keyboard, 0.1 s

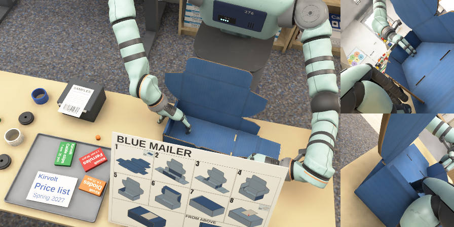R 26 924 548, -2 100 -5, 95 0 -33, 81, tips 13 -11 103, 19 92 103, 4 90 104. L 250 906 393, -39 91 13, 86 41 -29, 3, tips 13 -28 104, 18 -44 106, 4 -44 105. Base. Camera 1717, 1 84 54, 100 -2 0

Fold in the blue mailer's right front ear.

R> index 0 -1 1 middle 0 -1 1 L> d2 f1 w10 x3 thumb 0 -1 0
